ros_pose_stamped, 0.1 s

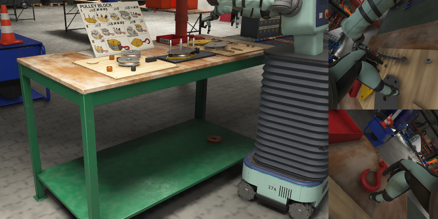R 734 -171 912, 13 -1 -99, 99 -7 13, 37, tips 13 6 105, 13 74 105, 5 37 62. L 436 -28 990, 0 0 -100, -75 66 0, 48, tips 13 2 104, 13 -81 105, 5 -36 63. Base. Camera -564 1888 1248, 58 -73 -35, -78 -63 1
right_pose: {position: {x: 0.7338, y: -0.1707, z: 0.9120}, orientation: {x: 0.730, y: 0.680, z: 0.044, w: 0.047}}
right_gripper: {position: 0.0367}
right_thumb: {thumb_x: 0.0129, thumb_y: 0.0063, thumb_z: 0.1045}
right_index: {index_x: 0.0128, index_y: 0.0743, index_z: 0.1054}
right_middle: {middle_x: 0.0050, middle_y: 0.0369, middle_z: 0.0623}
left_pose: {position: {x: 0.4359, y: -0.0285, z: 0.9900}, orientation: {x: -0.413, y: 0.911, z: 0.001, w: 0.000}}
left_gripper: {position: 0.0481}
left_thumb: {thumb_x: 0.0128, thumb_y: 0.0021, thumb_z: 0.1044}
left_index: {index_x: 0.0127, index_y: -0.0810, index_z: 0.1051}
left_middle: {middle_x: 0.0051, middle_y: -0.0362, middle_z: 0.0629}
base: {forward: 0.0000, left: 0.0000, turn_left: 0.000}

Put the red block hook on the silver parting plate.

right_pose: {position: {x: 0.7416, y: -0.1626, z: 0.8888}, orientation: {x: 0.730, y: 0.680, z: 0.046, w: 0.048}}
right_gripper: {position: 0.0273}
right_thumb: {thumb_x: 0.0128, thumb_y: 0.0113, thumb_z: 0.1046}
right_index: {index_x: 0.0125, index_y: 0.0672, index_z: 0.1056}
right_middle: {middle_x: 0.0050, middle_y: 0.0371, middle_z: 0.0617}
left_pose: {position: {x: 0.4358, y: -0.0285, z: 0.9901}, orientation: {x: -0.413, y: 0.911, z: 0.001, w: 0.000}}
left_gripper: {position: 0.0480}
left_thumb: {thumb_x: 0.0127, thumb_y: 0.0020, thumb_z: 0.1045}
left_index: {index_x: 0.0125, index_y: -0.0817, index_z: 0.1052}
left_middle: {middle_x: 0.0052, middle_y: -0.0364, middle_z: 0.0627}
base: {forward: 0.0000, left: -0.0001, turn_left: 0.000}
